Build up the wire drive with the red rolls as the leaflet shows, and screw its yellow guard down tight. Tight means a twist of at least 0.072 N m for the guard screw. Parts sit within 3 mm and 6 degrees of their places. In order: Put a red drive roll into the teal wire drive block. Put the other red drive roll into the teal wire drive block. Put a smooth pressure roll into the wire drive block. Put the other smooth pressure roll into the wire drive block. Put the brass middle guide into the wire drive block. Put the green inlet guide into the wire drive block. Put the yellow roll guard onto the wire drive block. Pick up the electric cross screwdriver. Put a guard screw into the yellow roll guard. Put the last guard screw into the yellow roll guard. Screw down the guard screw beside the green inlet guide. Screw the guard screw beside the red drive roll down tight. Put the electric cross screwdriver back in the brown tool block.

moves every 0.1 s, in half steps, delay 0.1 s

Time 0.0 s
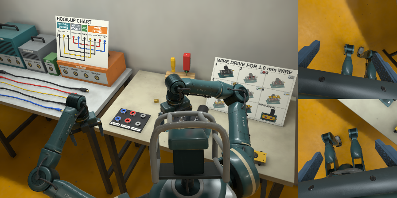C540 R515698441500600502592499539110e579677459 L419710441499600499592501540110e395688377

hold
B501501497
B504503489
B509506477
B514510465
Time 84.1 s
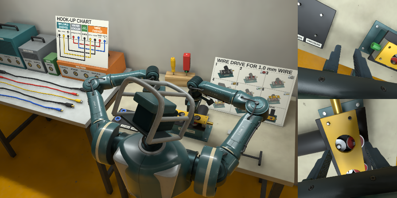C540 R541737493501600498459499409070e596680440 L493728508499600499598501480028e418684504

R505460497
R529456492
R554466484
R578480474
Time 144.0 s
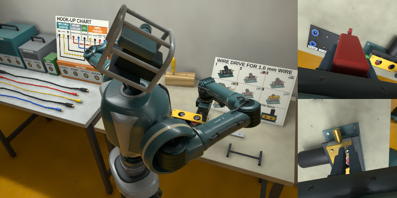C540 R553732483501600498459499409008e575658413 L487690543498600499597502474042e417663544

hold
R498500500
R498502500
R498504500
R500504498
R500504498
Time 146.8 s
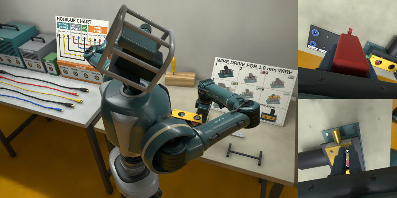C540 R553735483501600498459499409008e574659413 L487690543498600499597502474042e417663544

hold
hold
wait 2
R500502498
R500504498
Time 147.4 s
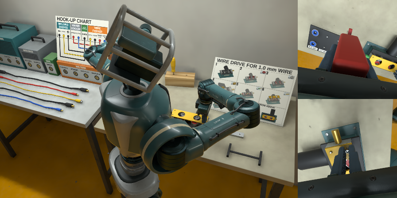C540 R553735483501600498459499409008e574659413 L487690543498600499597502474042e417663544

hold
R500502500
hold
hold
R500500500500500500511
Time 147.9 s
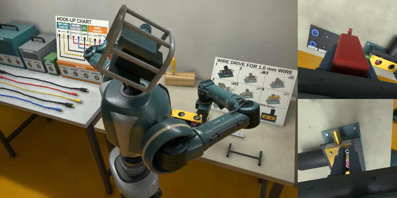C540 R553735483501600498459499409008e574659413 L487690543498600499597502474042e417663544

hold
hold
hold
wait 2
R500484498
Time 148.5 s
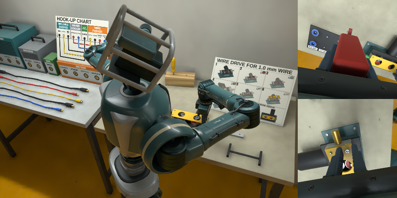C540 R553735483501600498459499409019e574659413 L487690543498600499597502474042e417663544

R502470498
R516466498503500503500
R534474499503500505500
R555492498504500509500
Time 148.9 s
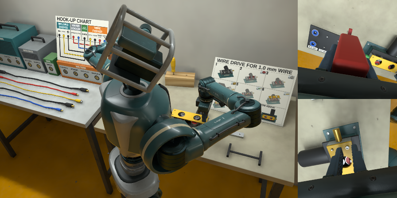C540 R555730482500600500459500409019e576657410 L487690543498600499597501474042e417663544

R567506495505500511500
R572516494505500513500
R571518495505500513500
R569520497505500511500
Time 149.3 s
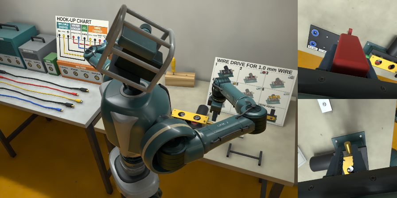C540 R569731482491600503460499409019e578661405 L487690543498600499597501474042e417663544

R567524499507500511500
R556536504507500515500
R545548508508500519500
R537556510509500521500
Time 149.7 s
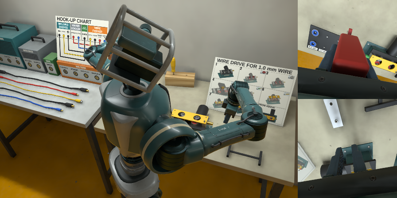C540 R581738482481598507460499408019e577669405 L487690543498600499597502474042e417663544

R535558509510500518500
R522554505507500511500
R511546502503500505500
R504532501
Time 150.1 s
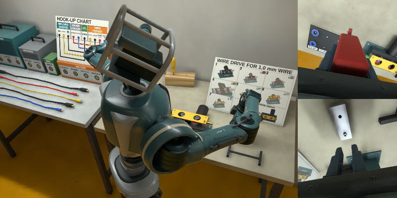C540 R587749484470594512460499408019e572678411 L487690543498600499597502474042e417663544

R504522499
hold
hold
R500500500
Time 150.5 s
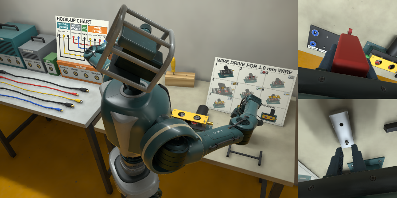C540 R588753483469594512460499408019e571679412 L487690543498600499597502474042e417663544

hold
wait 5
R502502500500502500500
R502504498
R502508498
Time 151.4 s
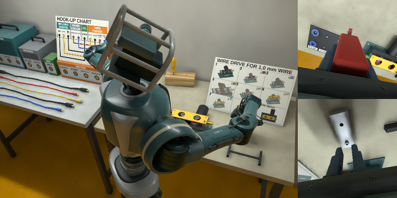C540 R588753483470594513459499409019e571679412 L487690543498600499597502474042e417663544

R500512500
R498512500
R498510500
hold
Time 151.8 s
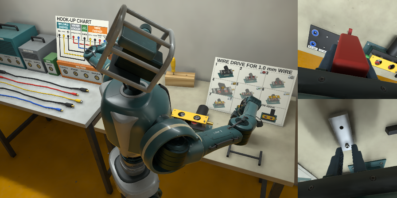C540 R588756483470594513459499409019e570681413 L487690543498600499597502474042e417663544

R500502500
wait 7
R500500498
R500502498500500498494
hold
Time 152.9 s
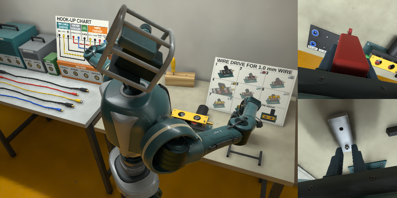C540 R588756483470594513459499409019e570681413 L487690543498600499597502474042e417663544

R502500498500500500494
hold
R500500500500500500497
R500500500
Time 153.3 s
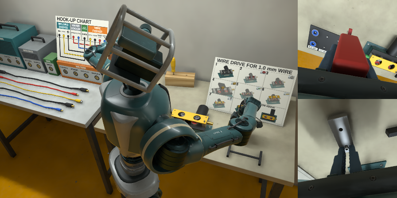C540 R588756483470595513459499409009e570681412 L487690543498600499597502474042e417663544

hold
hold
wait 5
R500486500
R500468498
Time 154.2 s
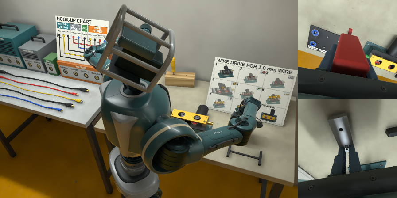C540 R588755483470595512459499409008e570680412 L487690543498600499597502474042e417663544

R498448500
R493434504
R477432507500500502500
R461434511
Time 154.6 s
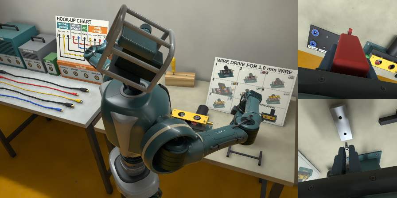C540 R586743484470595513459499409008e575674408 L487690543498600499597502474042e417663544

R454440514500500502500
R452442517500500502500
R450446515501500504500
R450448515
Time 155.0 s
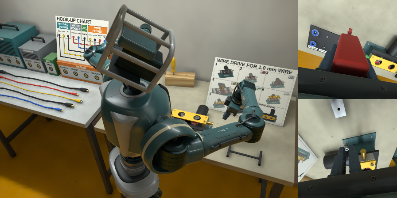C540 R576731487469594513459499409008e577668406 L487690543498600499597502474042e417663544

R444460516
R439474522
R432490525
R428496526
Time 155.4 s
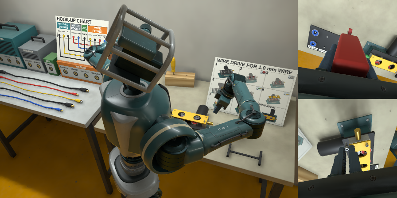C540 R563725491468594513459499409008e576665408 L487690543498600499597502474042e417663544

R428500526e488494527
R430498526e486490530
R432496525
R430496526
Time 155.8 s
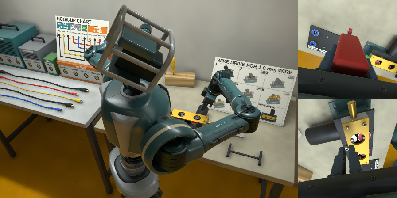C540 R548724497468594513459499409008e574664414 L487690543498600499597502474042e417664544

R428496524
R428498524
R429500524
R428502526
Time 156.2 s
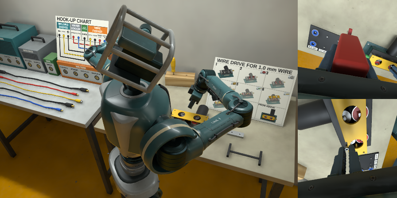C540 R533724502468594513459499409008e569663421 L487690543498600499597502474042e417664544

R430508526
R434514525
R447522520500500502500
R464526514
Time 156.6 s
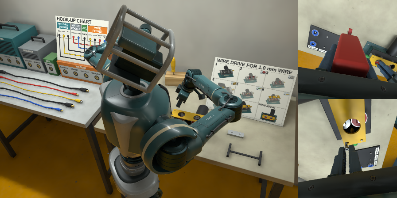C540 R519727507468594513459499409008e562665428 L487690543498600499597502474042e417664544

R477524509
R485516507
R493508504
hold
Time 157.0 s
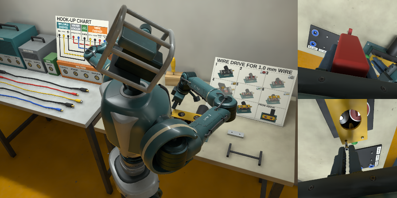C540 R516730509468594513459499409008e560667430 L487690543498600499597502474042e417664544

hold
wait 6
R500502500
R500504500
R500506500
